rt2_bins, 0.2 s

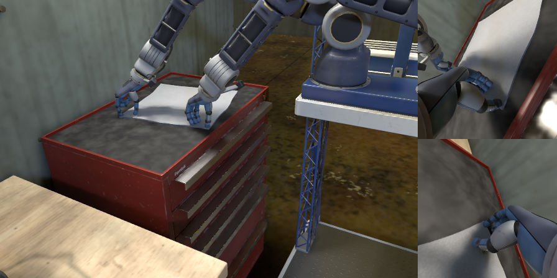R 390 -764 14, 1 -1 -100, 61 -79 1, 19, tips 13 17 104, 13 61 106, 5 37 62, -9 34 56. L 345 -501 15, 0 0 -100, 29 96 0, 30, tips 12 -17 105, 18 -60 106, 4 -60 105, -10 -61 102. Camera 1227 69 518, -75 -46 -47, -51 86 -4

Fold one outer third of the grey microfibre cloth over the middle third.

0 127 129 128 128 128 128 218 128 129 128 128 126 128 128 128 128 128 128 128 128 127 128 128 128 128 191 128 126 128 128 130 128 128 130 128 128 130 128
